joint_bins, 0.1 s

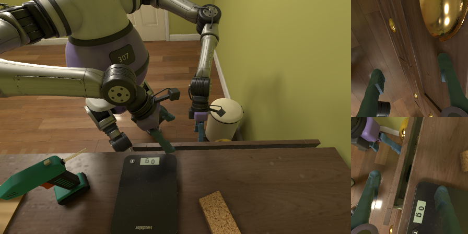R joints 104 36 -111 93 -85 50 12, 591 -130 296, 33 32 -89, 71 -71 0, 100. L joints 77 16 -103 72 -106 44 -71, 601 19 119, 32 -33 -89, 63 -63 45, 99. Torso joints 157. Camera 805 -308 710, -46 44 -77, 71 70 -3

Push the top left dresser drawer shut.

128 128 128 128 128 128 128 255 127 122 129 119 129 126 124 255 128
